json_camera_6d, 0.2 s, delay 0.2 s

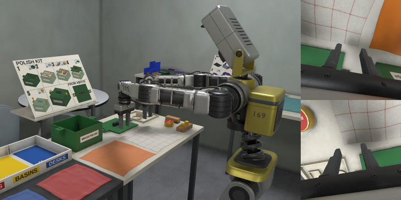R -16 91 1654, -4 96 27, -57 20 -80, 44. L -136 132 1499, -3 96 26, -56 20 -80, 42. Base. Camera 610, 4 -96 -27
{"right": {"position": [-0.016, 0.091, 1.654], "rotation": [0.824, 0.182, -0.536, -0.565, 0.201, -0.800], "gripper": 0.044}, "left": {"position": [-0.136, 0.132, 1.499], "rotation": [0.826, 0.175, -0.536, -0.563, 0.200, -0.802], "gripper": 0.042}, "base": [0.000, 0.000, 0.000]}

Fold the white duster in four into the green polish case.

{"right": {"position": [-0.023, 0.100, 1.657], "rotation": [0.825, 0.183, -0.535, -0.564, 0.201, -0.801], "gripper": 0.047}, "left": {"position": [-0.142, 0.137, 1.504], "rotation": [0.826, 0.187, -0.532, -0.563, 0.204, -0.801], "gripper": 0.042}, "base": [0.000, 0.000, 0.000]}
